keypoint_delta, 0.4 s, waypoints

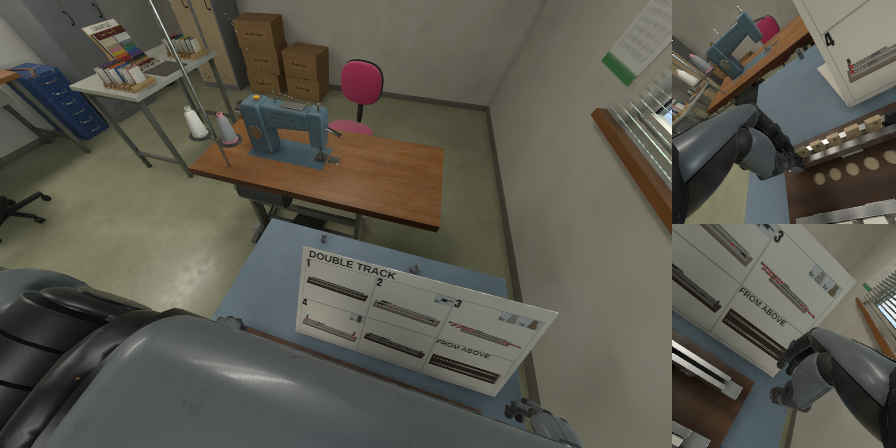R 369 616 -73, 0 100 0, 30 0 95, 29, tips 17 24 123, 26 69 125, 6 69 124, -13 40 67. L -260 678 104, 1 100 3, -9 3 -100, 0, tips 16 -37 123, 24 -53 125, 6 -54 124, -14 -43 57. Base. Camera 744, 0 81 59, 100 0 0

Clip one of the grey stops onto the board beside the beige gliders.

R500500500t500500500i500500500m500500500r500500500 L504502498500500504500500495t503489496i499507498m500504498r500501500 B500500500
